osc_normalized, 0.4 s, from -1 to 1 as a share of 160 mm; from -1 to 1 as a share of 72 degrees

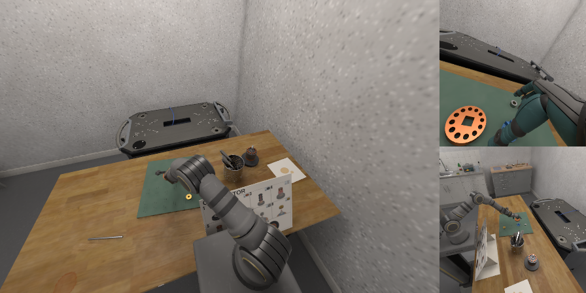R 611 225 87, 33 22 -92, 85 -49 19, 59, tips 13 -10 103, 13 87 104, 6 36 62. Base. Camera 17 135 816, 67 -21 -71, -30 -95 0

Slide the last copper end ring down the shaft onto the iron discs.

[-0.011, 0.142, -0.086, 0.104, 0.036, -0.060, -0.47, 0.000, 0.000, 0.000, 0.000, 0.000, 0.000, 0.000, 0.000, 0.000, 0.000, 0.000, 0.000]
